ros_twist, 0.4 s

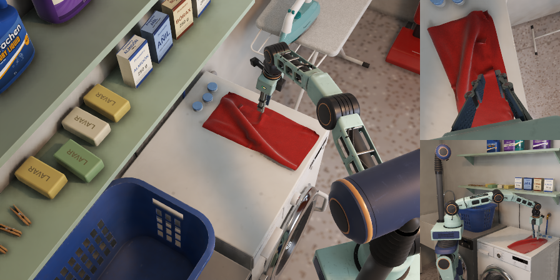R 733 116 935, 7 9 -99, 70 -71 -2, 29. Camera -382 515 2478, 55 -9 -83, -23 -97 -4

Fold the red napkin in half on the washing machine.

twist: {linear: {x: 0.044, y: 0.054, z: -0.086}, angular: {x: 0.18, y: -0.17, z: -0.02}}
gripper: {position: 0.029}
